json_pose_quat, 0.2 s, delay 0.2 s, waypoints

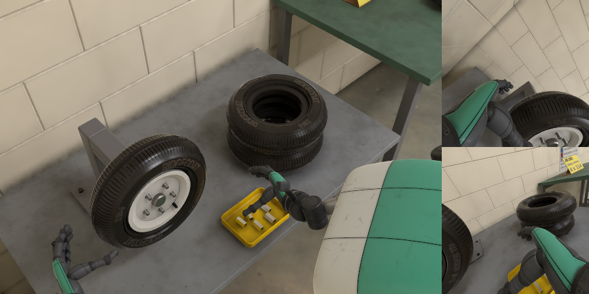R 496 -263 177, 73 38 -57, 51 -86 6, 96, tips 15 -21 119, 21 113 119, 4 115 120, -13 116 116, -28 113 96. L 646 126 275, 19 -98 -1, -98 -19 1, 96, tips 15 21 118, 21 -115 119, 4 -115 120, -13 -116 117, -28 -113 96. Base. Camera 25 358 1208, 45 -50 -74, -77 -64 -4
{"right": {"position": [0.496, -0.263, 0.177], "rotation": [0.094, -0.851, -0.247, -0.454], "gripper": 0.096, "thumb": [0.015, -0.021, 0.119], "index": [0.021, 0.113, 0.119], "middle": [0.004, 0.115, 0.120], "ring": [-0.013, 0.116, 0.116], "little": [-0.028, 0.113, 0.096]}, "left": {"position": [0.646, 0.126, 0.275], "rotation": [0.451, 0.550, -0.450, 0.540], "gripper": 0.096, "thumb": [0.015, 0.021, 0.118], "index": [0.021, -0.115, 0.119], "middle": [0.004, -0.115, 0.120], "ring": [-0.013, -0.116, 0.117], "little": [-0.028, -0.113, 0.096]}, "base": [0.000, 0.000, 0.000]}

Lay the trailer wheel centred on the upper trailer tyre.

{"right": {"position": [0.560, -0.247, 0.224], "rotation": [0.361, -0.701, -0.221, -0.574], "thumb": [0.015, -0.016, 0.119], "index": [0.021, 0.112, 0.120], "middle": [0.004, 0.113, 0.120], "ring": [-0.013, 0.117, 0.115]}, "left": {"rotation": [0.448, 0.550, -0.454, 0.538], "thumb": [0.015, 0.020, 0.118], "index": [0.021, -0.114, 0.119], "ring": [-0.013, -0.115, 0.117], "little": [-0.028, -0.112, 0.097]}}
